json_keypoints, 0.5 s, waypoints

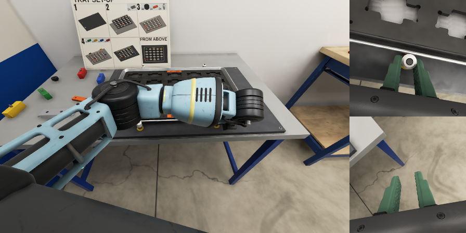R 436 -488 140, 48 -12 -87, -22 -98 1, 24. L 562 -79 34, 49 12 -86, 25 -97 1, 21. Base. Camera 192 17 432, 66 15 -73, 22 -98 0
{"right": {"points": [379.0, -474.1, 244.1, 441.3, -466.7, 139.4, 431.6, -510.0, 139.9]}, "left": {"points": [503.6, -93.6, 137.9, 567.5, -99.1, 34.4, 557.5, -59.8, 34.1]}, "base": [0.0, 0.0, 0.000]}

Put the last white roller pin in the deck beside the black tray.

{"left": {"points": [503.6, -93.8, 125.8, 566.7, -96.0, 22.3, 558.3, -63.1, 22.1]}, "base": [0.0, -0.1, 0.000]}
